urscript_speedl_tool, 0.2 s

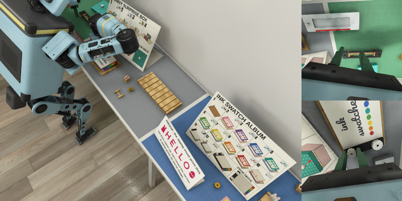R -307 1120 1112, -1 100 0, -87 -1 -50, 29. L -482 1018 1320, 0 100 0, -36 0 93, 46. Base. Camera 1168, 0 84 54, 100 0 0

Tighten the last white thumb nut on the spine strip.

speedl(in_tool([0.000, 0.000, 0.000, 0.00, 0.00, 0.00]), a=5) # right
rq_move(202) # right
speedl(in_tool([0.000, 0.000, 0.000, 0.00, 0.00, 0.00]), a=5) # left
rq_move(149) # left
set_base([0.000, 0.000, 0.00])
